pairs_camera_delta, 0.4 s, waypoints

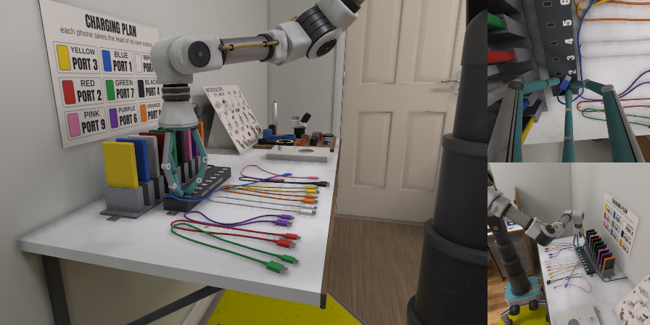R -139 64 732, 2 97 25, 59 19 -79, 21, tips 0 -28 199, 9 5 199, -9 6 200. Base. Camera 286, -2 -97 -25

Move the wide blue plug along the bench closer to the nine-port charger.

position x=+0 y=+3 z=+0 rotation rx=-0.3 ry=-0.1 rz=+0.3 grip=-1 thumb thumb_x=+0 thumb_y=+0 thumb_z=+0 index index_x=+0 index_y=+0 index_z=+0 middle middle_x=+0 middle_y=+0 middle_z=+0 | base forward=+0 left=+0 turn_left=+0.0
